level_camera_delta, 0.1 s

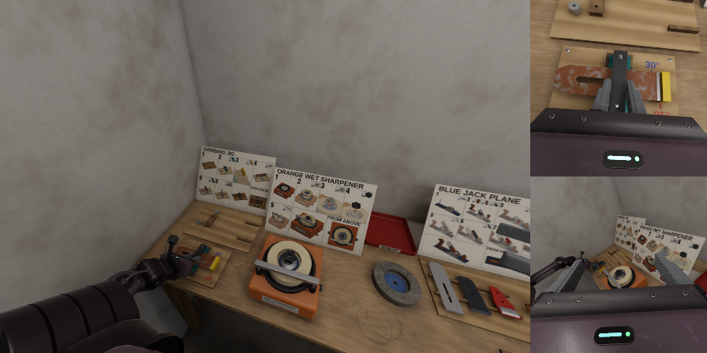R 378 256 176, -67 19 72, 74 24 62, 110. L -276 680 411, 22 72 66, 95 0 -31, 23. Base. Camera 723, 0 58 81, 100 0 0

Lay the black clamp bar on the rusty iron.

R500500500500500500500 L500505500500500500477 B500500500
